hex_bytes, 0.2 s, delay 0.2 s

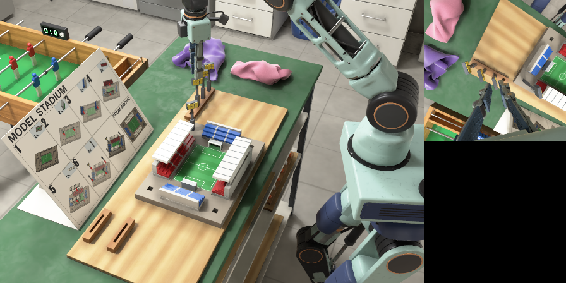R -48 852 1262, 0 100 0, 35 0 -94, 21. Base. Camera 1016, 0 67 74, 100 0 0

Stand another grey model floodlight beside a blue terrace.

7F77FD87C8097E57E3D8D800800800
